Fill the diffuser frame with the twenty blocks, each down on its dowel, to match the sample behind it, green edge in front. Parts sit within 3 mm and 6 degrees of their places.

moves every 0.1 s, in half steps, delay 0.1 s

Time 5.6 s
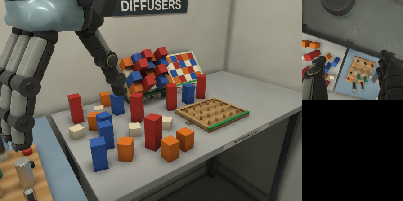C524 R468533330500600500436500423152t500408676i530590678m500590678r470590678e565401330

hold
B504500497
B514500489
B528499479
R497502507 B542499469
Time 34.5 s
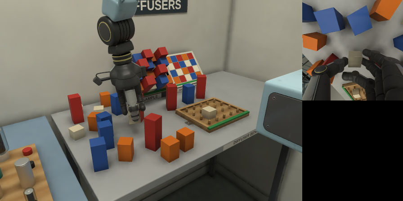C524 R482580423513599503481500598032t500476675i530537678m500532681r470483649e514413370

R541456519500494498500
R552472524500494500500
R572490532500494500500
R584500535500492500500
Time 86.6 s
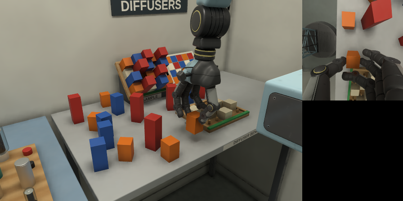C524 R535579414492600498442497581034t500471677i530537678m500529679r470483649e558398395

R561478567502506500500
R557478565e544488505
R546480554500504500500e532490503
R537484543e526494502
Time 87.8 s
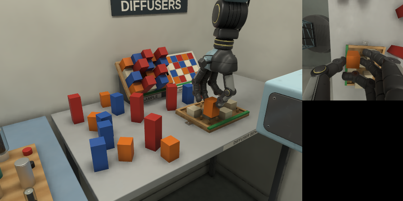C524 R551577431492600500445495583034t500471677i530537678m500529679r470483649e572397401

hold
R498500500498500498500
R494500502496500496500
R494502502
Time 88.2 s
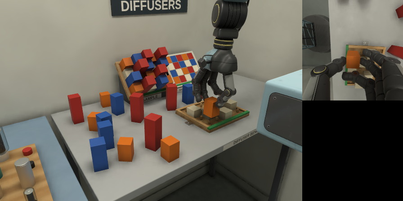C524 R551577432493600499445497583034t500471677i530537678m500529679r470483649e569397401

R496504502
R502508498
R500514498
R496520500
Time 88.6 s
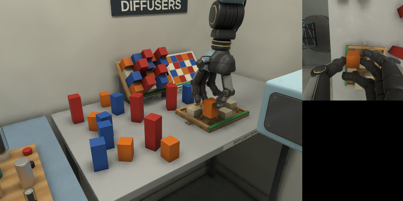C524 R550579431494600498444498583034t500471677i530537678m500529679r470483649e568399402

R496520504
R498512504
R500506502
hold
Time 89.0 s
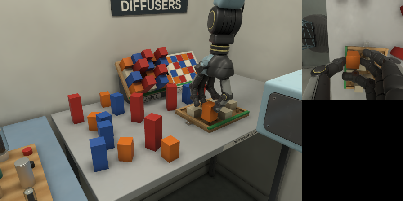C524 R550581432494600498444498583034t500471677i530537678m500529679r470483649e567401405

hold
hold
R502500498
R504504498500502502500
R502510498
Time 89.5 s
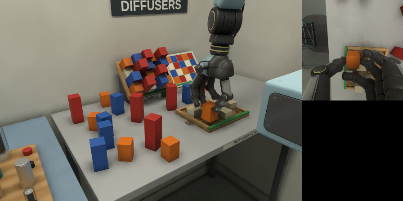C524 R550582432493600498445498583034t500471677i530537678m500529679r470483649e568401405

R502514498
R500518500
R500520500
R500516500
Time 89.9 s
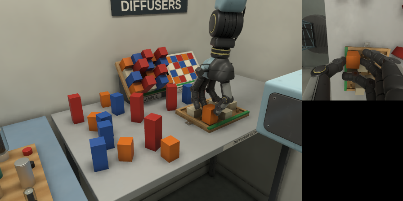C524 R550585432493600498445497584034t500471677i530537678m500529679r470483649e568404409

R500510500
hold
hold
hold
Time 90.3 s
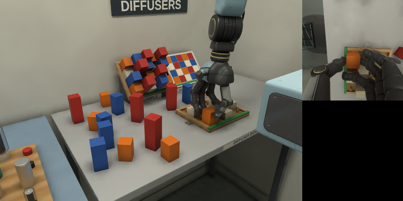C524 R550587432493600498445497584034t500471677i530537678m500529679r470483649e568405410

Rt500486500m500509500
hold
Rt500486499m500510500
Rt500489499m500507500
Rt500497499m500502499
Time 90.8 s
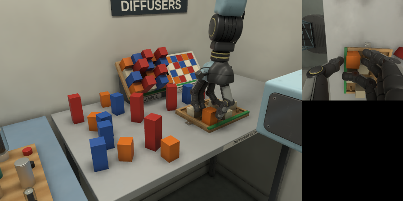C524 R550587432493600498445497584056t500458676i530537678m500538679r470483649e568405410

Rt500501500
Rt500503500m500499499
Rt500503500
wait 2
R500492498
R500480498
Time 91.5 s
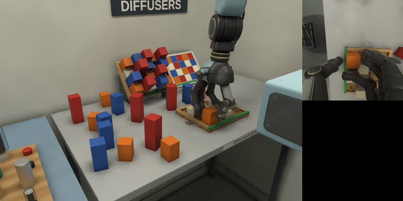C524 R550587432493600498445497584057t500459676i530537678m500539678r470483649e569405410

R500464500
R498454502500502498500
R490452499500504498500
R478458494500506498500
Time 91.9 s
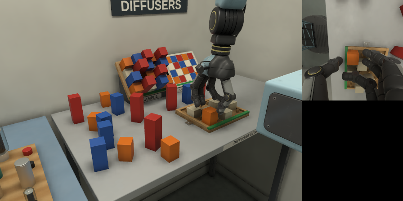C524 R550579432493600499446497584057t500459676i530537678m500539678r470483649e568398401

R463470491500508498500
R447482490500510496500
R429492486500512496500e439500465
R415496483500514496500e440506471
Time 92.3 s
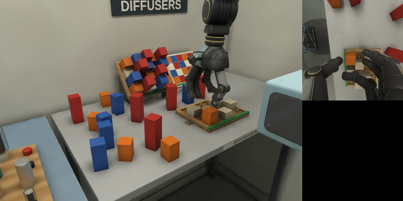C524 R541574430495600499451498587057t500459676i530537678m500539678r470483649e559396393

R403500480500518494500e438510473
R395504478500520494500e434516473
R389500479500520494500e438516471
R393494484502522494500e439514465
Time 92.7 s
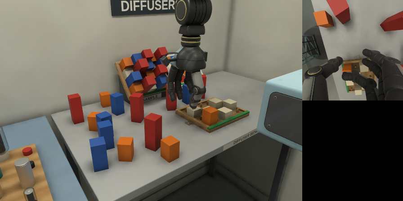C524 R521574426499600500463500593057t500459676i530537678m500539678r470483649e546399387

R394490490502524494500e433516461
R392494492502524494500
R390498501500524494500
R393500508500524494500
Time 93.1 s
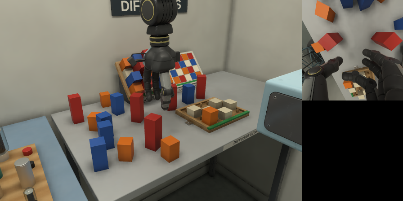C524 R499572424503600501479500598057t500459676i530537678m500539678r470483649e531403379

R394498516502524494500
R395500514502522494500
R395502512502522494500
R394504516502522494500
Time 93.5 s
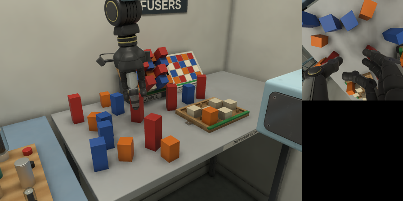C524 R477572426508600500496500600057t500459676i530537678m500539678r470483649e517412374

R396500520502520496500
R400498522502518496500
R412500521502514496500
R424506518500512498500
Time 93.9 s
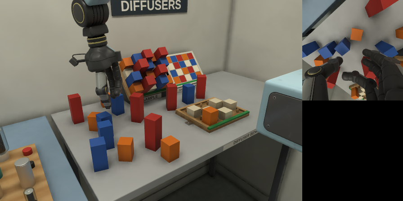C524 R457572430513599500510499600057t500459676i530537678m500539678r470483649e506424372

R441522509500510498500
R457536507500508500500
R476554502502504500500
R488560503
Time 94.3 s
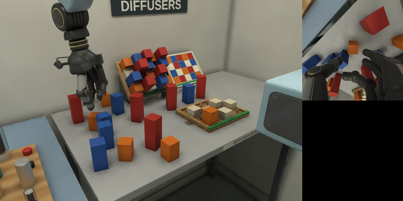C524 R445577432514599499516499599057t500459676i530537678m500539678r470483649e499435374

R498556500
R502544500
R504532500
R504522500
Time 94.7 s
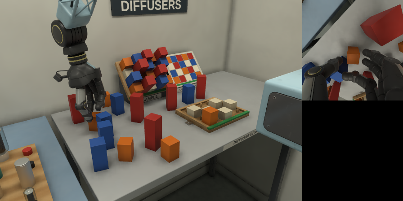C524 R444588432514599500517498599057t500459676i530537678m500539678r470483649e496441375

R502512500
R500504500
hold
hold
Rt500513500m500491500
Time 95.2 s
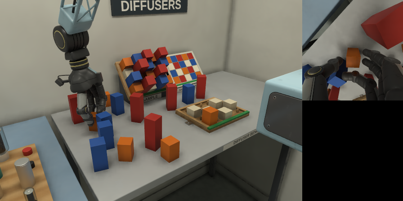C524 R445590432514599500516498599057t500459676i530537678m500539678r470483649e496442376

hold
Rt500510500m500491500
Rm500492500
Rt500503500m500491500
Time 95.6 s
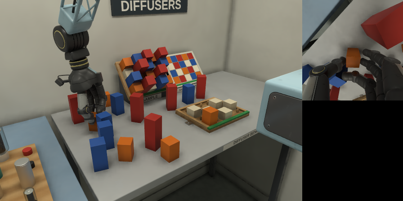C524 R445590432514599500516498599037t500469676i530537678m500530679r470483649e496442376

Rt500504500m500491500
Rt500506499m500490498
Rt500508498m500487497
Rt500510497m500487496
Rt500511496m500487496
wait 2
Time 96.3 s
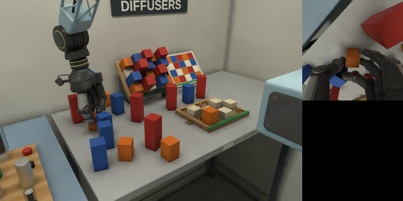C524 R445590432514599500516498599034t500471676i530537678m500529679r470483649e496442376

R500490500
R502478500
R500462500
R502450500
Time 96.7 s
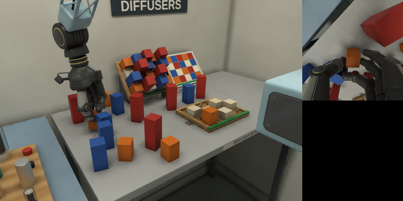C524 R445586432514599500516498599034t500471676i530537678m500529679r470483649e497439375

R500434500498498500500
R504424500498496500500
R516426501500494500500
R530438496500492498500
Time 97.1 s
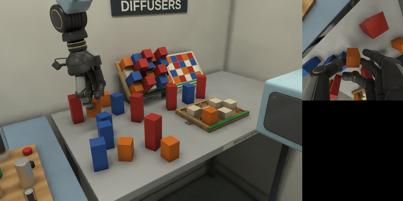C524 R446572432513599500514498599034t500471676i530537678m500529679r470483649e502429373

R549452492500492498500
R563466489500490500500
R581482486500488500500
R592496483500486500500
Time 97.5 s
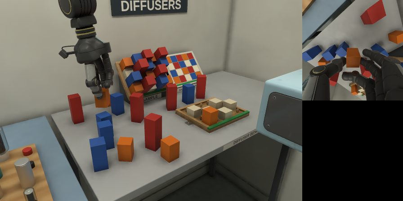C524 R458565430513599501507498600034t500471676i530537678m500529679r470483649e510418370

R598504482500484498500
R602508480500482498500
R606508484500480498500
R607506490500480500500
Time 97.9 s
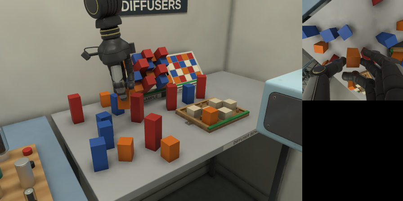C524 R479566427513599504494497600034t500471676i530537678m500529679r470483649e519409370

R606500498500480500500
R608496502500480498500
R610498509500480498500
R609502513500480498500
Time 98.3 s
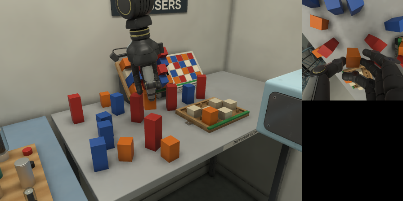C524 R501567427513599506479497598034t500471676i530537678m500529679r470483649e530401372

R605502520500480500500
R602502524500478500500
R602502532500480498500
R601502538500480498500
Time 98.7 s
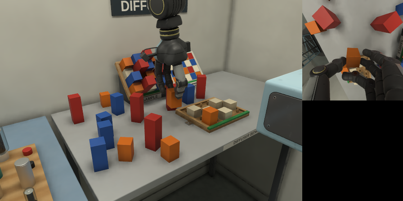C524 R522567432511599508465497594034t500471676i530537678m500529679r470483649e540397378

R599500544500482498500
R599500546500482500500
R599502548500484500500
R592504549500486500500
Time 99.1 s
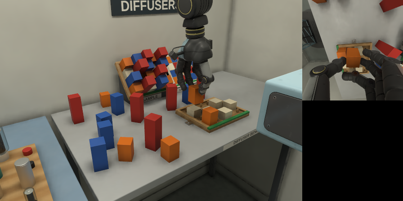C524 R542568441510599509453497588034t500471676i530537678m500529679r470483649e552395387

R585504547500488498500
R575504540500490498500
R558506533500492500500
R544514524500494500500
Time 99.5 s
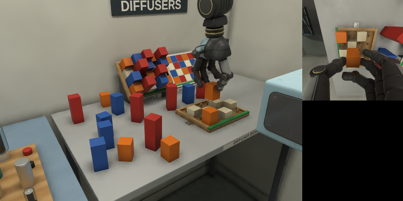C524 R559569451510599510446497584034t500471676i530537678m500529679r470483649e562396395

R527526514502496500500
R514534505
R504534500
R500528500
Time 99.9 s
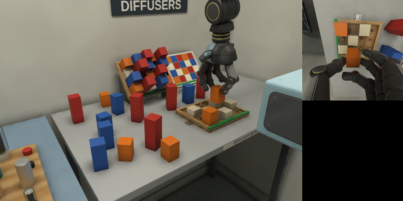C524 R562575452510599510445497583034t500471676i530537678m500529679r470483649e562399400

R498516500
hold
hold
hold
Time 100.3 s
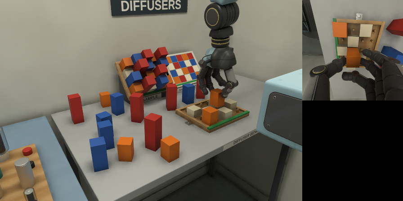C524 R561577452510599511445496583034t500471676i530537678m500529679r470483649e561401402

hold
R500502500502498502500
R502504498504498502500
R502506498
R500506498
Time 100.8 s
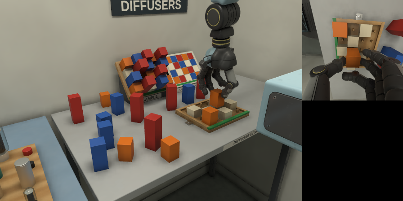C524 R562577452509599512444494583034t500471676i530537678m500529679r470483649e561401402

hold
hold
hold
R498500502
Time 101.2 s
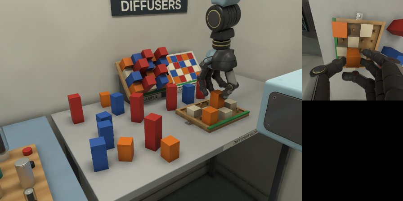C524 R562578452509599512444494583034t500471676i530537678m500529679r470483649e560401402

R498500504502500502500
R500504502
R502506500
R502508500
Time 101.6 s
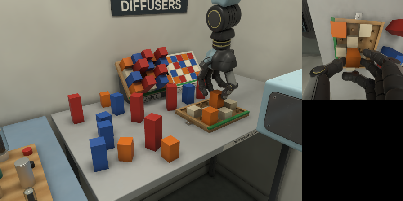C524 R561579452508599513444493583034t500471676i530537678m500529679r470483649e561402403

R502506500
hold
hold
hold
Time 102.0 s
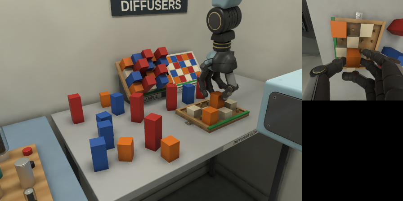C524 R562580452508599513444493583034t500471676i530537678m500529679r470483649e560402404

R500504500
R500510498498500498500
R500514498
R500514500
R500514500
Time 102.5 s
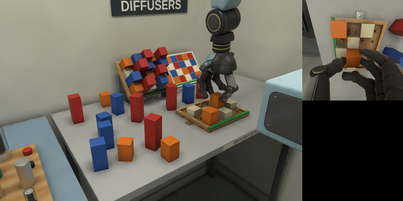C524 R562582452509599512444495583034t500471676i530537678m500529679r470483649e559404405

R500514500
R498518498
R500520498
R500516498
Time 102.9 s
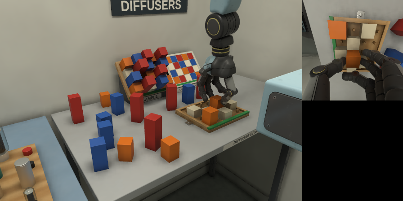C524 R562585452509599512444494583034t500471676i530537678m500529679r470483649e557407408

R500510498
R500504498
hold
hold
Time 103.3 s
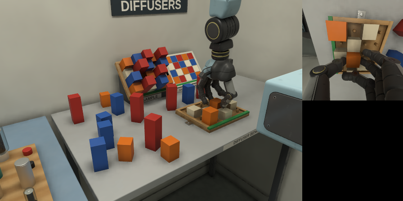C524 R562587452509599513444494583034t500471675i530537678m500529679r470483649e556408408

Rt500485500m500509500
Rt500486500
Rt500486499m500510500
Rt500491500m500507500
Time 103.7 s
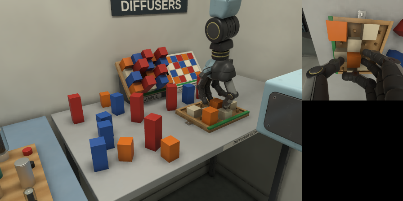C524 R562587451509599512444494583054t500459675i530537678m500537679r470483649e556408408

Rt500498500m500502499
Rt500502501
Rm500499499
hold
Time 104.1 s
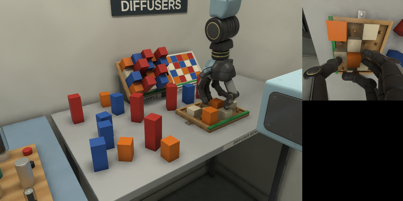C524 R562587451509599512444494583057t500458676i530537678m500539678r470483649e556408408

hold
hold
R502492500
R502480500
R500466498500496500500
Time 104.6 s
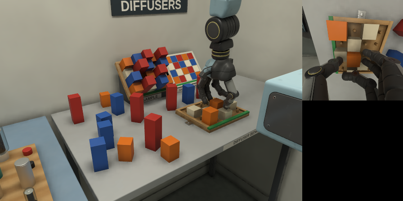C524 R562585452509599512444494583056t500459676i530537678m500539678r470483649e557407407

R494460494500490500500
R485468483500486500500
R476478474500482500500
R465490461500474498500
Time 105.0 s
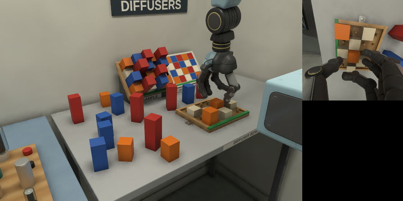C524 R559579448507599513437494577056t500459676i530537678m500539678r470483649e559401401

R460496451500468498500
R454502444500464500500
R452502444500462500500
R456500448498462498500
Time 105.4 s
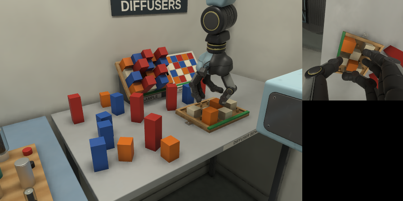C524 R550579438504599515420494559056t500459676i530537678m500539678r470483649e553399395

R460500451498462498500
R464500453500462500500
R465502455500462500500
R462500453500462500500
